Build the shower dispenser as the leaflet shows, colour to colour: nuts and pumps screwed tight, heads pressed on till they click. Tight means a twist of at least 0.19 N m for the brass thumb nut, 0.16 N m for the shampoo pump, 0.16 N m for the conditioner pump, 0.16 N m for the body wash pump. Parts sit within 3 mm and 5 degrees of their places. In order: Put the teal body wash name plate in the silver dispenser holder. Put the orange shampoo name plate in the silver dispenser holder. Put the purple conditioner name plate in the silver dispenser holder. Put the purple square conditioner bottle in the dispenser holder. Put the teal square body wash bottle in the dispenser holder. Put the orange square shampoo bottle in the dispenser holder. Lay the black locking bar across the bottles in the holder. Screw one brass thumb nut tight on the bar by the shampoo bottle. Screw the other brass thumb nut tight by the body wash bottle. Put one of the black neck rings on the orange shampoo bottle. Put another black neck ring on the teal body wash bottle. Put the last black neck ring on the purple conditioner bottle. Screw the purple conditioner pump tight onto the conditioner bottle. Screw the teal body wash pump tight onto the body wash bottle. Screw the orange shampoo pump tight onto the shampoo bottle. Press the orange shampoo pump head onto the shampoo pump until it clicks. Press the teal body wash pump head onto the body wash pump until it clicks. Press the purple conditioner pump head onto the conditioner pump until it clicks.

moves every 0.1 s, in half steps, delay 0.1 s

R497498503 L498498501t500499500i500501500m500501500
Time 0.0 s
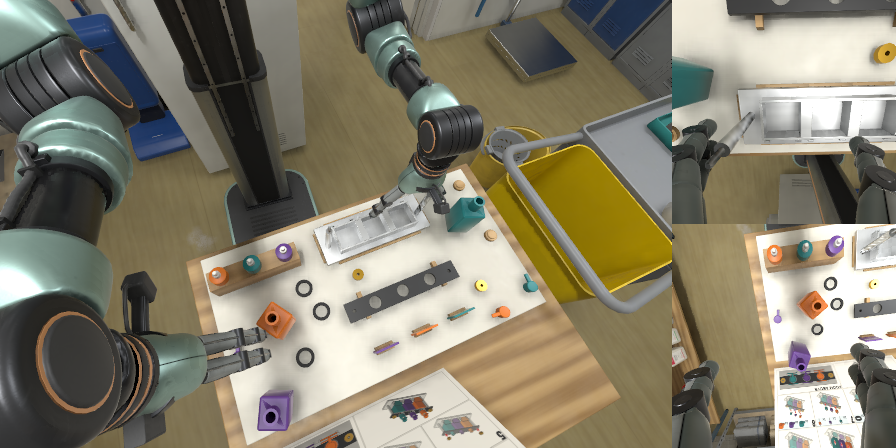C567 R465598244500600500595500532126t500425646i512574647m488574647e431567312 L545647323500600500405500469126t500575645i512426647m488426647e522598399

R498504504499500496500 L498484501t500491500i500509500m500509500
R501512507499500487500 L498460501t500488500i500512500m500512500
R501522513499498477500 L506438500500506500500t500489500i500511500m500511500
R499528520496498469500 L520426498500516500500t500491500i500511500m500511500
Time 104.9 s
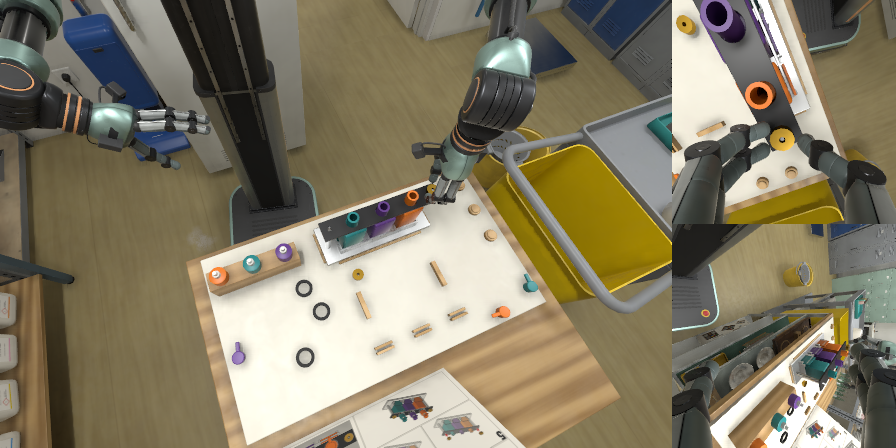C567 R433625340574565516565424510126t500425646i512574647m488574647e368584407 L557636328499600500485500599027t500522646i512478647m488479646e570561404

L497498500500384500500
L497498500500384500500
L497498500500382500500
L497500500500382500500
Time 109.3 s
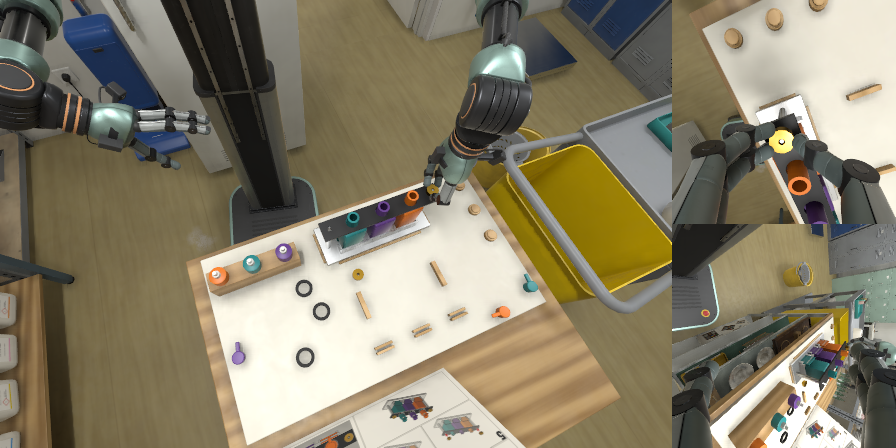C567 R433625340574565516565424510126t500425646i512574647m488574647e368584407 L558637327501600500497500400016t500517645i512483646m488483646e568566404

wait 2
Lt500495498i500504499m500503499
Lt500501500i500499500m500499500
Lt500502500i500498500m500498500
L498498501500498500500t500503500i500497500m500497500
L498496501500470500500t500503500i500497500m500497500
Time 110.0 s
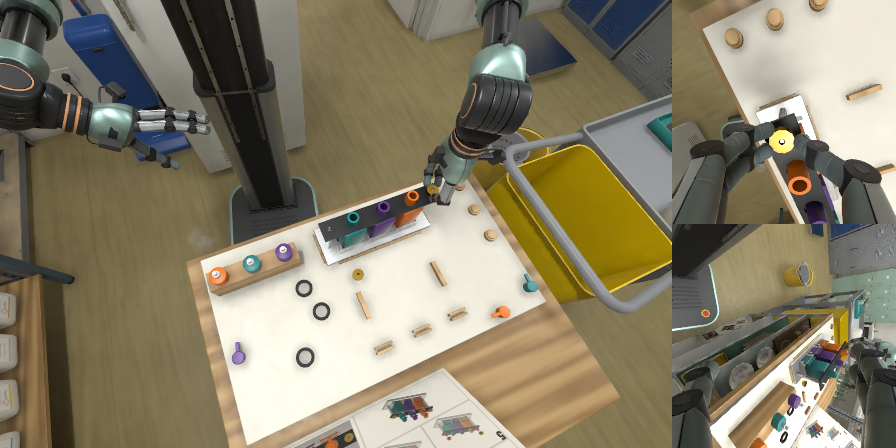C567 R433625340574565516565424510126t500425646i512574647m488574647e368584407 L558637327500600500497500400020t500519646i512482647m488482646e568565404

L498492501500426500500
L498492501500398500500t500502500m500499500
L498492501500388500500i500499500
L498494501500390500500
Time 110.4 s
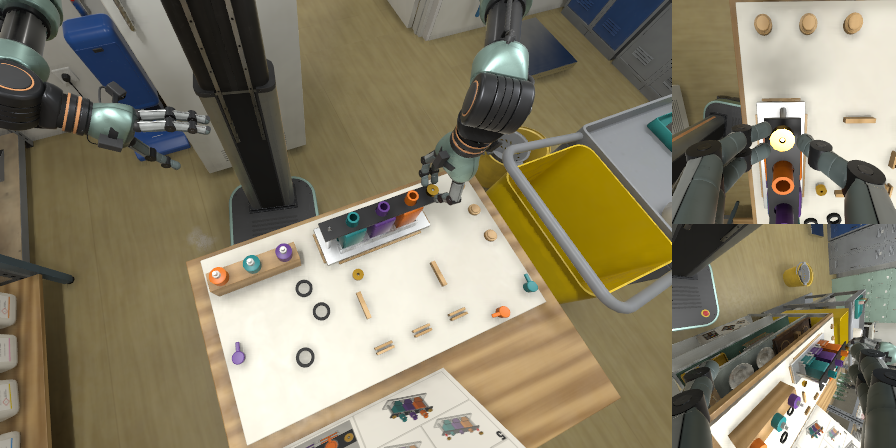C567 R433625340574565516565424510126t500425646i512574647m488574647e368584407 L558636327500600500551500414025t500522646i512479647m488479646e569563404

L498496501500386500500m500499500
L500498503500382500500
L500498503500382500500
L498498501500386500500
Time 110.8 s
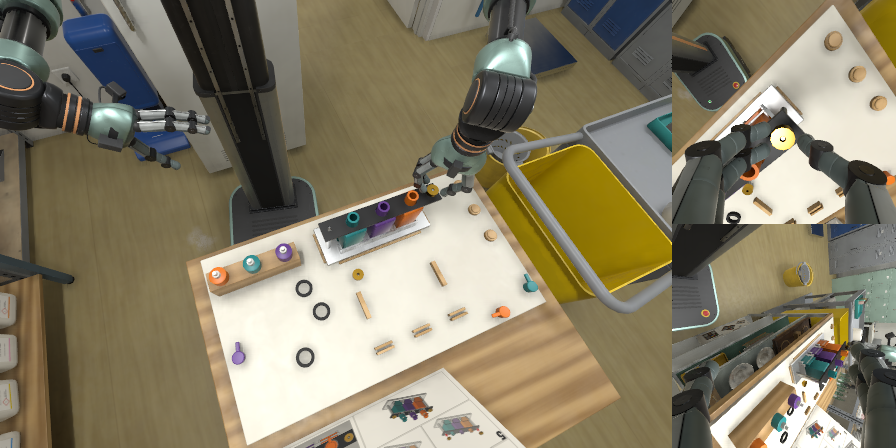C567 R433625340574565516565424510126t500425646i512574647m488574647e368584407 L558636327500600500598500481026t500522646i512479647m488479646e570562404

L498498501500386500500
L497498503500386500500
L497498503500388500500
L496498501500388500500
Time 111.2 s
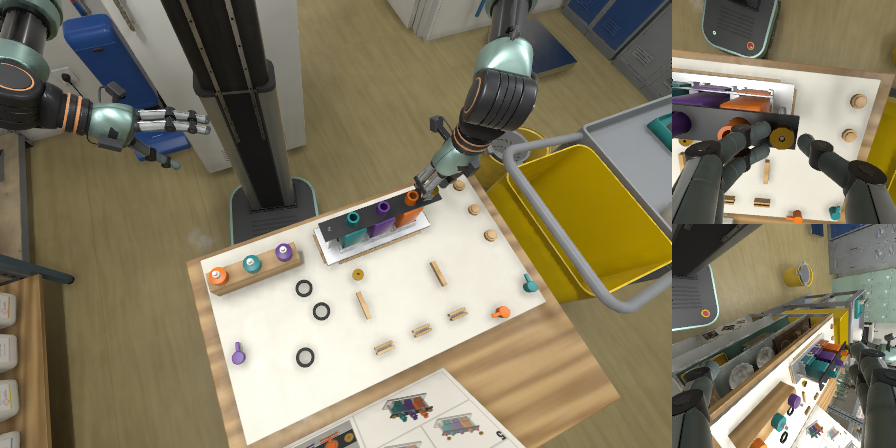C567 R433625340574565516565424510126t500425646i512574647m488574647e368584407 L558636328500600500579500561026t500522646i512479647m488478646e571561404

L496498501500388500500
L496498501500386500500
L498498501500386500500
L497500500500384500500
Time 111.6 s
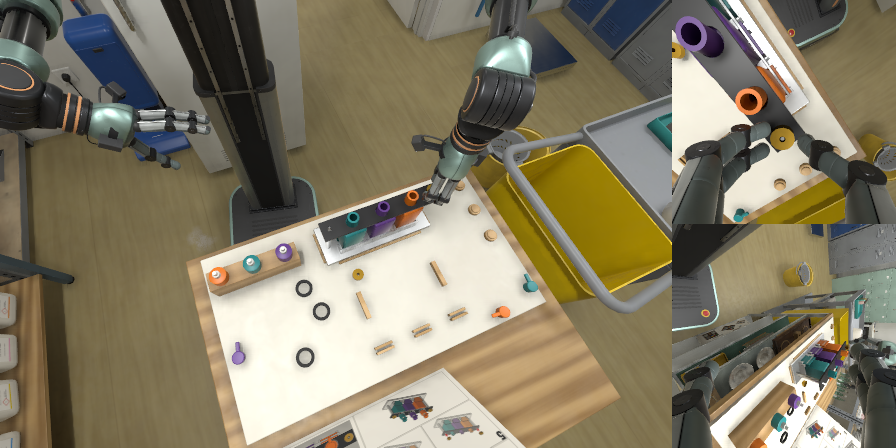C567 R433625340574565516565424510126t500425646i512574647m488574647e368584407 L557636328500600500508500600026t500522646i512479647m488478646e571561404

L497500500500382500500
L496498501500382500500
L497496500500384500500
L497498500500384500500
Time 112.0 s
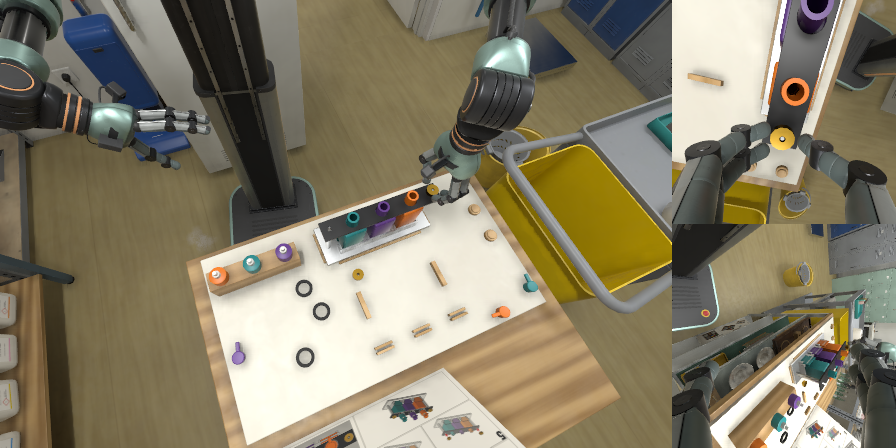C567 R433625340574565516565424510126t500425646i512574647m488574647e368584407 L557636328500600500437500578026t500522646i512479647m488478646e570561405

L499500498500384500500
L499502498500382500500
L499504498500382500500
L497504500500392500500
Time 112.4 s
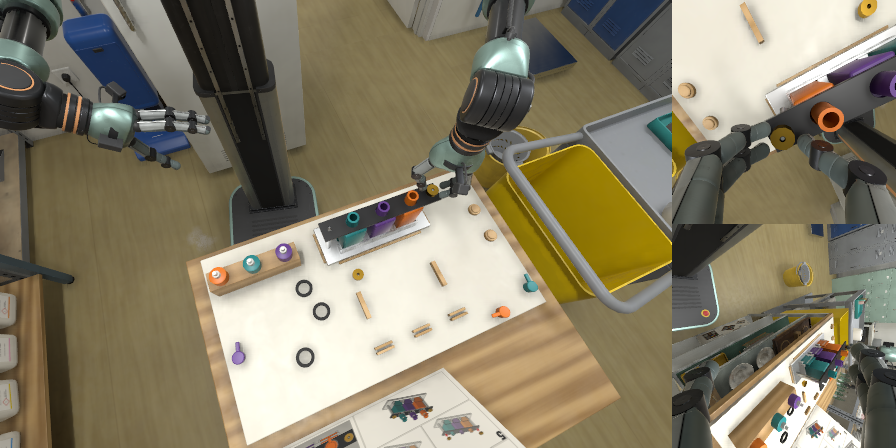C567 R433625340574565516565424510126t500425646i512574647m488574647e368584407 L557636327500600500400500503026t500522646i512479647m488478646e570562404

L497502500500436500500
L497498500499478498500
L497498500
hold
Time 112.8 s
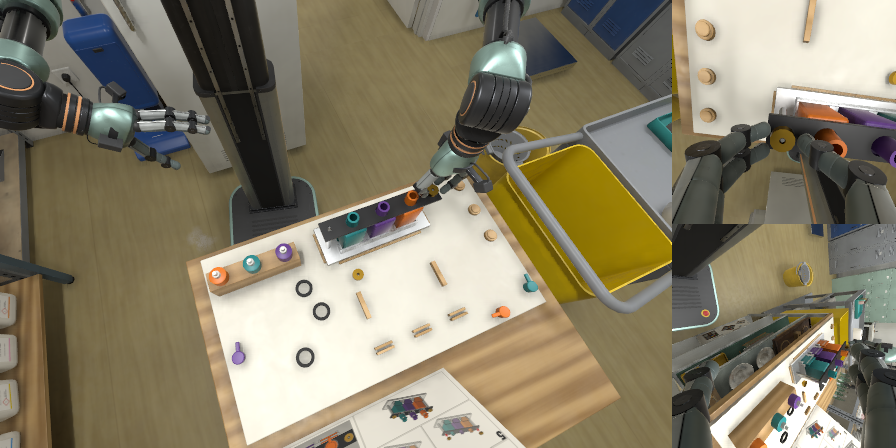C567 R433625340574565516565424510126t500425646i512574647m488574647e368584407 L557637327500600499411500454026t500522646i512479647m488478646e569564405

Lt500495500i500505500m500504500
L500498500501500502500
Lt500495500i500505500m500504500
Lt500499500i500505500m500504500
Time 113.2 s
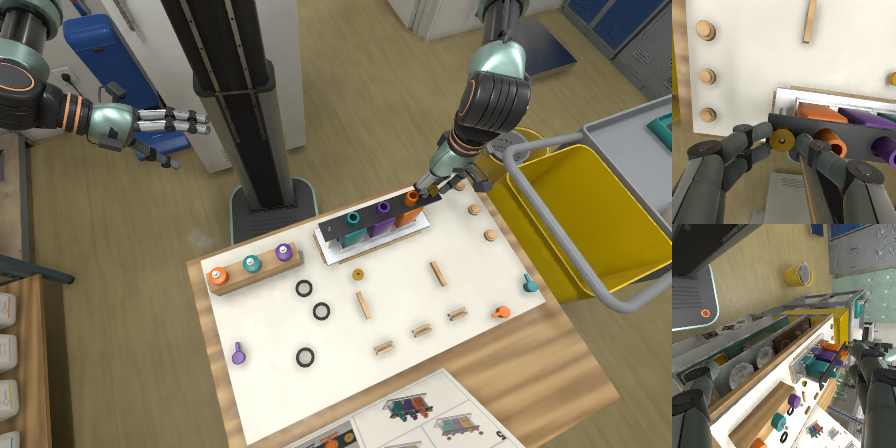C567 R433625340574565516565424510126t500425646i512574647m488574647e368584407 L557637327500600500411500454020t500519646i512482647m488481646e569564404

L498498501502510499500i500501500m500504501
L498498501502552499500t500498499i500501499m500499500
L497500503500594500500t500493498i500504498m500502499
L497500503500614500500t500489496i500508497m500504498
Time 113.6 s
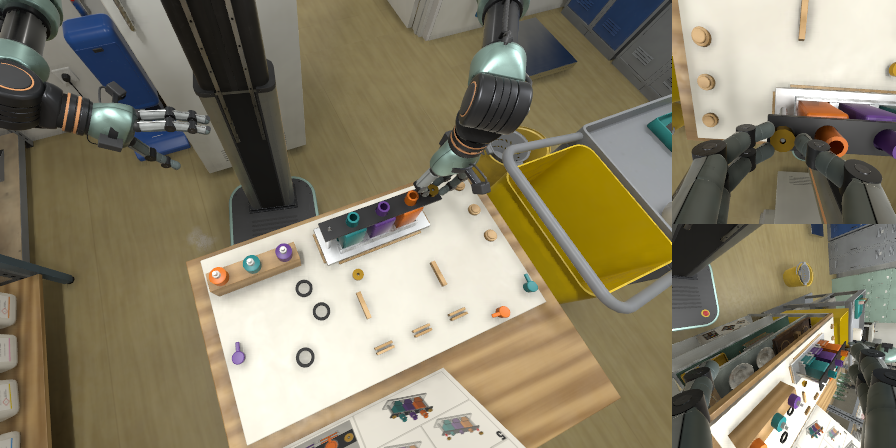C567 R433625340574565516565424510126t500425646i512574647m488574647e368584407 L557637327500600500402500478019t500519646i512482647m488483647e568565404

L498498504500616500500t500487495i500510497m500508497
L500498503500618500500t500489496
L500498503500618500500
L501498502500618500500
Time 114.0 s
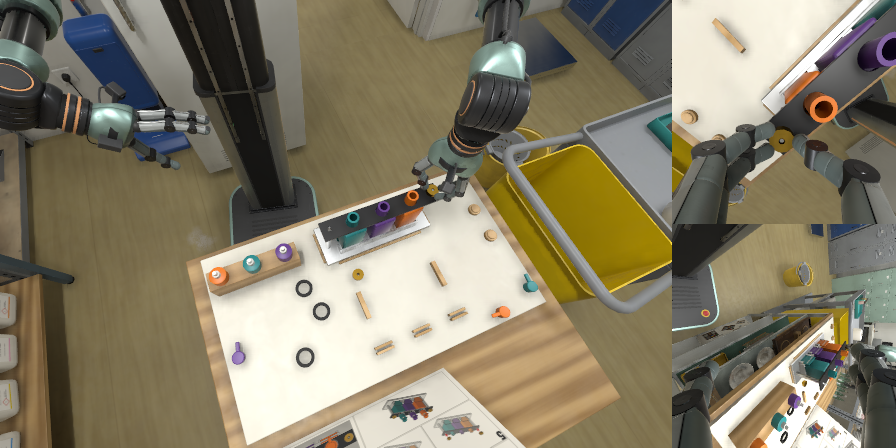C567 R433625340574565516565424510126t500425646i512574647m488574647e368584407 L557637327500600500414500550017t500517645i512483647m488483646e569564405

L501498502500618500500
L501498502500618500500
L501498502500620500500
L501498502500620500500
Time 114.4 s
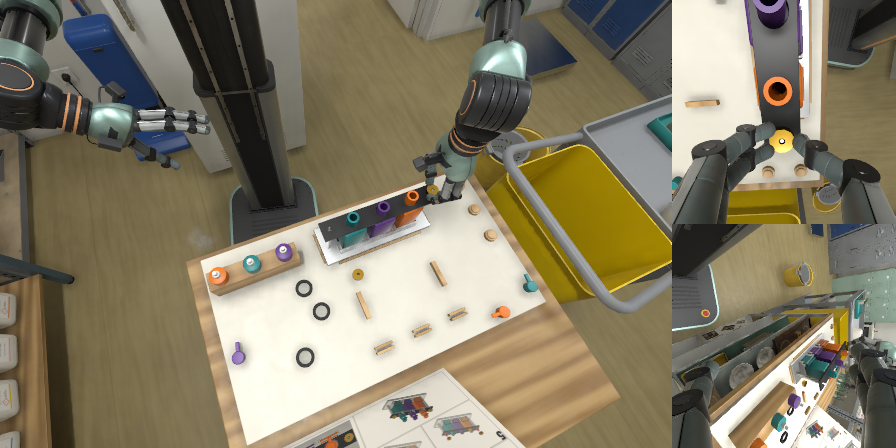C567 R433625340574565516565424510126t500425646i512574647m488574647e368584407 L557637328500600500495500600017t500517645i512483647m488483646e569563405

L500498500500616500500
L500500500500614500500
L502500499500614500500
L500498500500610500500
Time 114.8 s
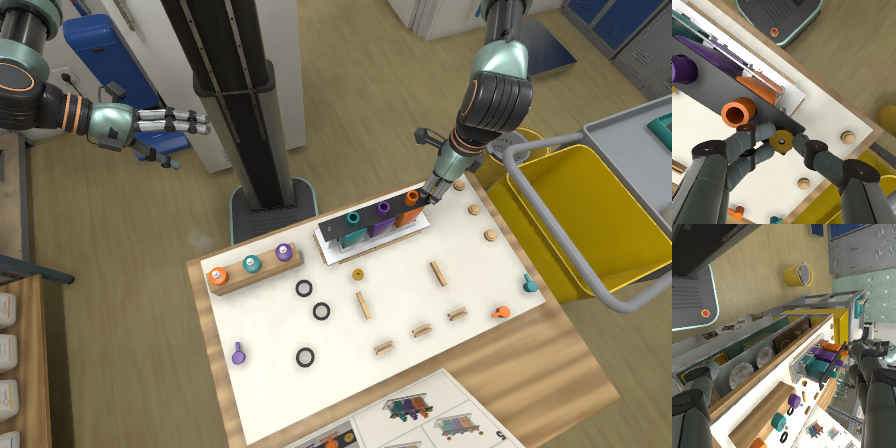C567 R433625340574565516565424510126t500425646i512574647m488574647e368584407 L558637328500600500565500576016t500517645i512483647m488483646e569563405

L499498498500612500500
L499498498500612500500
L499498498500614500500
L499498498500612500500
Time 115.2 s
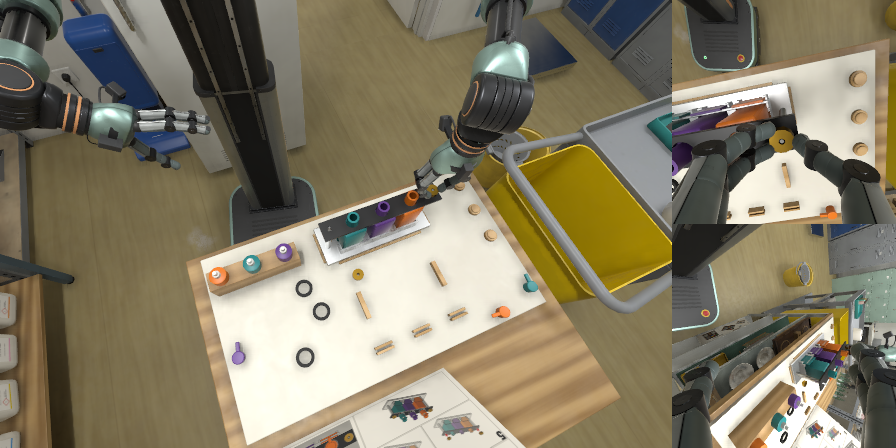C567 R433625340574565516565424510126t500425646i512574647m488574647e368584407 L558637327500600500600500494016t500517645i512483647m488483646e569563404

L497500500500612500500
L497500500500612500500
L497498500500614500500
L497498500500616500500
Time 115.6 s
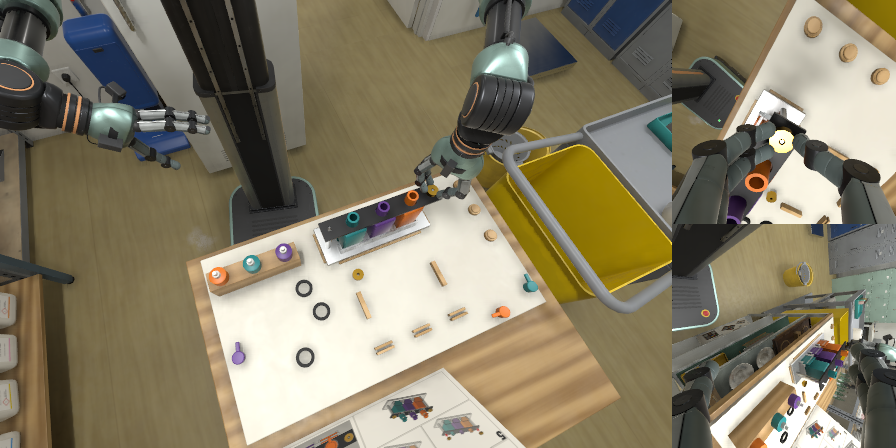C567 R433625340574565516565424510126t500425646i512574647m488574647e368584407 L558637327500600500563500422016t500517645i512484647m488483646e568564404

L496500501500614500500
L496500501500588500500
L498498501500540500500
L498498501
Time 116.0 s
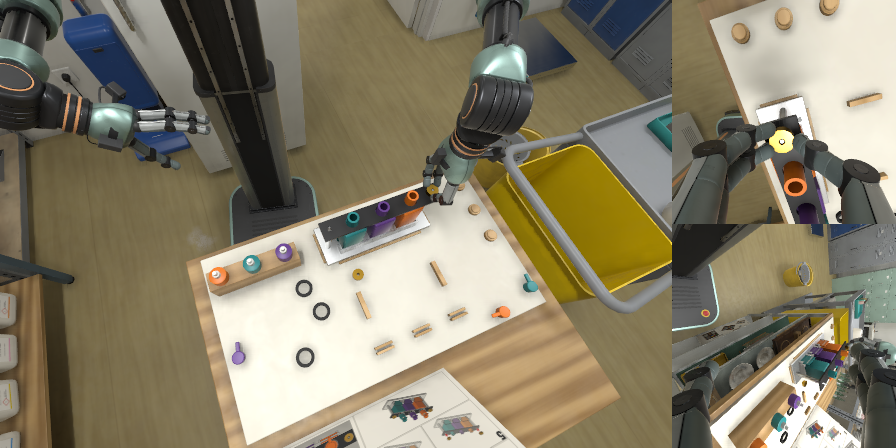C567 R433625340574565516565424510126t500425646i512574647m488574647e368584407 L558637327500600500498500400016t500517645i512484647m488483646e568565404

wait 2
Lt500495499i500504499m500503499
Lt500501500i500499500m500499500
Lt500502500i500498500m500498500
L498498501500498500500t500503500i500497500m500497500
L498498501500470500500t500503500i500497500m500496500
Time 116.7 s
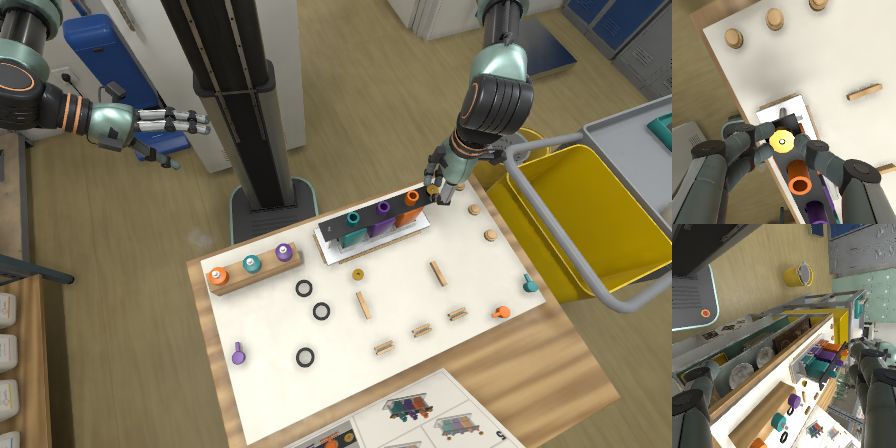C567 R433625340574565516565424510126t500425646i512574647m488574647e368584407 L558637327500600500497500400020t500519646i512482647m488482646e568565404

L498494501500426500500i500497500m500497500
L498492501500398500500m500499500
L498492501500390500500t500501500
L500494500500388500500
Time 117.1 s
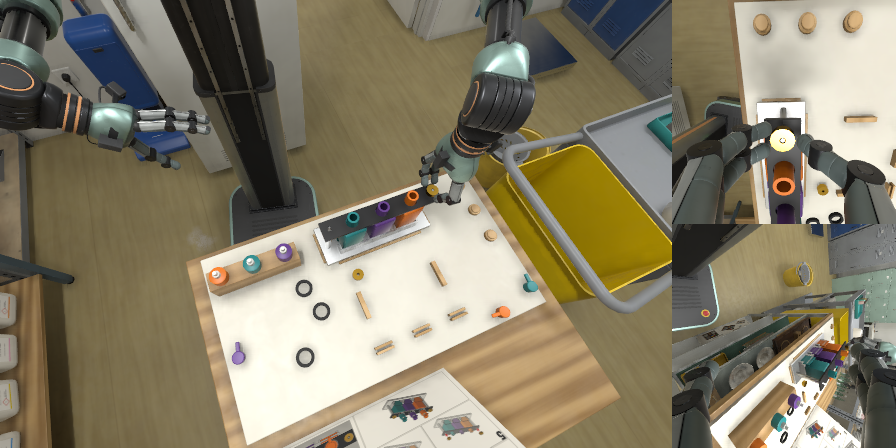C567 R433625340574565516565424510126t500425646i512574647m488574647e368584407 L558636327500600500550500413026t500522646i512479647m488479646e569563404

L500496500500388500500m500500501
L500498503500386500500
L498498504500386500500
L497498503500388500500
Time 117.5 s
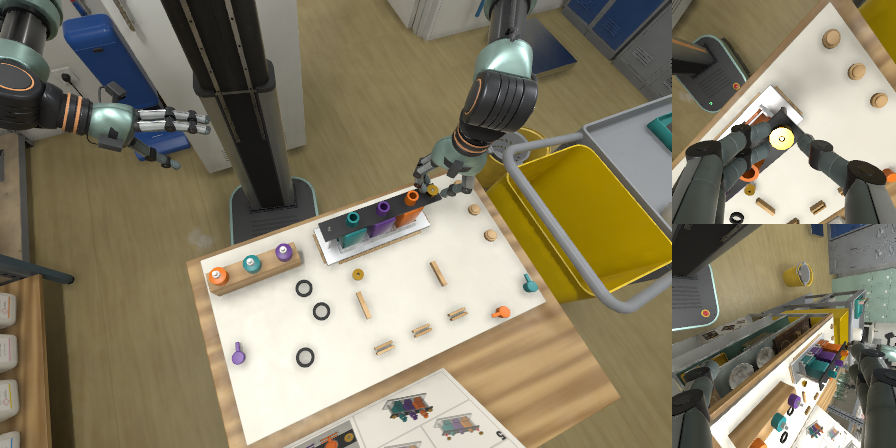C567 R433625340574565516565424510126t500425646i512574647m488574647e368584407 L558636327500600500598500479026t500522646i512479647m488479647e571561404

L498498501500388500500
L498498501500386500500
L497498503500386500500
L496498501500384500500
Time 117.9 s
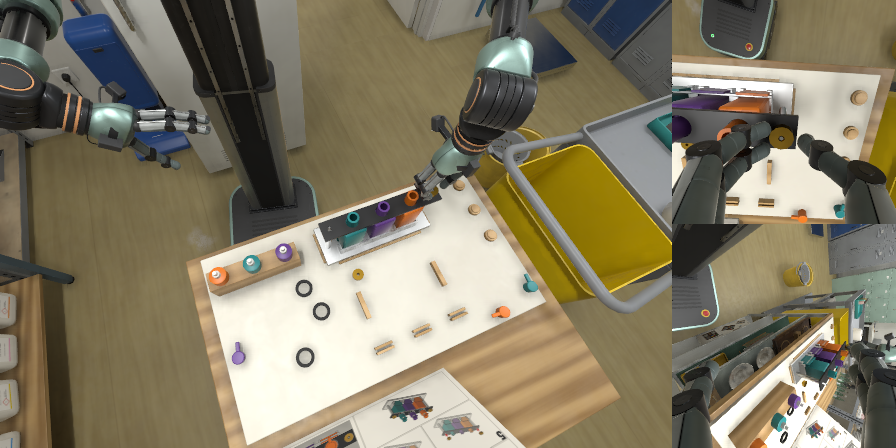C567 R433625340574565516565424510126t500425646i512574647m488574647e368584407 L558636328500600500582500558026t500522646i512479647m488479647e571560404

L496498501500382500500
L496498501500382500500
L496498501500382500500
L497498500500380500500
